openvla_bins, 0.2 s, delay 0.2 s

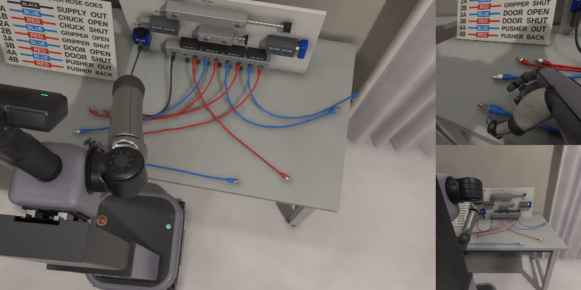R -450 24 1543, -77 7 63, 18 -93 33, 30, tips 14 11 101, 12 72 103, 5 36 62, -8 34 55. Base. Camera 2281, -2 -30 -95

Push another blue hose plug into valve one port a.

128 128 128 128 128 128 189 127 128 127 128 128 128 128 128 128 128 128 128 128 128 128
